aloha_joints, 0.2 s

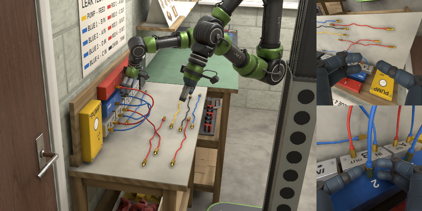R joints -26 33 51 -18 -80 -60, 644 60 982, 19 43 -88, -8 90 42, 23, tips 0 -20 129, 12 20 131, -12 20 131. L joints 45 -13 138 -1 -100 -136, 329 382 1142, 23 -38 -90, 16 92 -35, 24, tips 0 21 130, 12 -20 131, -12 -20 131. Torso joints 836. Base. Camera 189 1551 1614, 18 -90 -40, -98 -21 2
[0.777, -0.227, 2.402, -0.019, -1.743, -2.373, 0.19, 0.000, 0.021, 0.130, 0.012, -0.020, 0.131, -0.012, -0.020, 0.131, -0.448, 0.573, 0.891, -0.319, -1.401, -1.044, 0.18, 0.000, -0.020, 0.129, 0.012, 0.020, 0.131, -0.012, 0.020, 0.131, 0.836, 0.000, 0.000, 0.000]

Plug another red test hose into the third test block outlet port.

[0.777, -0.228, 2.403, -0.019, -1.744, -2.374, 0.19, 0.000, 0.021, 0.130, 0.012, -0.020, 0.131, -0.012, -0.020, 0.131, -0.445, 0.523, 1.006, -0.316, -1.462, -1.068, 0.19, 0.000, -0.021, 0.129, 0.012, 0.020, 0.131, -0.012, 0.020, 0.131, 0.836, 0.000, 0.000, 0.000]
